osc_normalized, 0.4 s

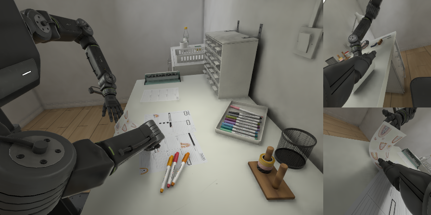R 401 91 722, -4 8 -100, -35 93 9, 25, tips 47 87 63, 22 120 81, 4 131 81, -15 122 82, -33 102 73. L 233 222 792, -13 -36 -92, -55 80 -24, 25, tips 47 -87 62, 22 -120 81, 4 -129 86, -14 -121 82, -34 -104 70. Camera 530 -374 1198, -8 86 -51, 99 2 -10

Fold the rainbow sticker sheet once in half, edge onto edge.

[0.000, 0.000, 0.000, 0.000, 0.000, 0.000, 0.39, 0.000, 0.000, 0.000, -0.005, -0.012, 0.020, -0.002, -0.016, 0.031, 0.000, 0.000, 0.000, 0.000, 0.004, -0.008, 0.112, -0.019, -0.212, 0.000, 0.000, 0.000, 0.37, 0.000, 0.000, 0.000, 0.000, 0.000, 0.000, 0.000, 0.000, 0.000, 0.000, 0.000, 0.000, 0.000, 0.000, 0.000]
